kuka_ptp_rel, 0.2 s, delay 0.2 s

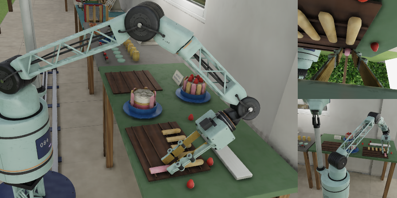R joints 2 58 71 -26 97 -26, 773 -167 38, -67 -42 -62, 53 -85 0, 42. Torso joints 15. Base. Camera 837 -995 743, -17 86 -47, 97 23 7

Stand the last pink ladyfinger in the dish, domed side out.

PTP_REL {A1 -0.01, A2 -0.01, A3 0.06, A4 0.01, A5 -0.05, A6 0.03}
GRIP(21.5)
